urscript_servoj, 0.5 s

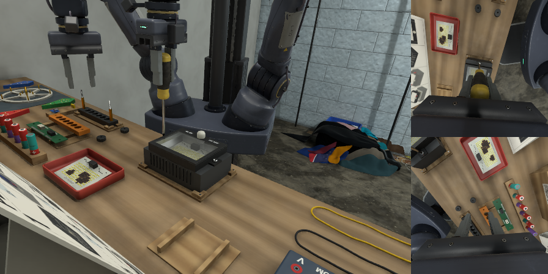R joints 26 16 44 96 -31 81 -22, 425 -228 971, 0 0 -100, 72 -69 0, 39. L joints -21 31 26 79 -27 88 -54, 429 6 1013, 1 0 -100, -97 23 -1, 29. Torso joints 403. Base. Camera 978 285 1163, -86 -27 -43, -32 94 5
servoj([0.4603, 0.2777, 0.7619, 1.6672, -0.5328, 1.4097, -0.3915]) # right
rq_move(164) # right
servoj([-0.3614, 0.5403, 0.4475, 1.3820, -0.4798, 1.5276, -0.9422]) # left
rq_move(187) # left
set_torso([0.403])
set_base([0.000, 0.000, 0.0000])

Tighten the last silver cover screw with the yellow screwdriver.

servoj([0.4599, 0.2787, 0.7617, 1.6672, -0.5335, 1.4096, -0.3909]) # right
servoj([-0.1996, 0.6084, 0.7076, 1.3821, -0.6071, 1.5778, -2.0247]) # left
rq_move(255) # left
set_base([0.000, 0.000, 0.0005])
